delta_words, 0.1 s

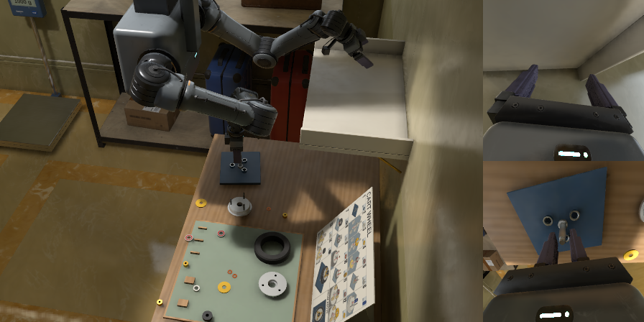R -39 1393 1490, 0 100 0, -3 0 -100, 26. L 425 997 1600, 65 71 27, -5 -31 95, 94. Base. Camera 1459, -1 69 73, 100 2 0

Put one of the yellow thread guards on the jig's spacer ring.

R left 1 up 35 near 3 cw 1 L right 0 B500500500
